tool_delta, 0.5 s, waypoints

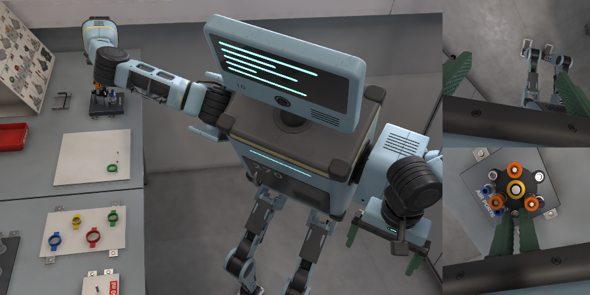R -406 867 1327, -2 98 -20, -99 0 11, 9. L 339 707 485, 0 100 0, -85 0 53, 110. Base. Camera 951, 2 66 75, 100 -3 0

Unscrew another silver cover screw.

R500498500491500540515 L500500500 B500500500
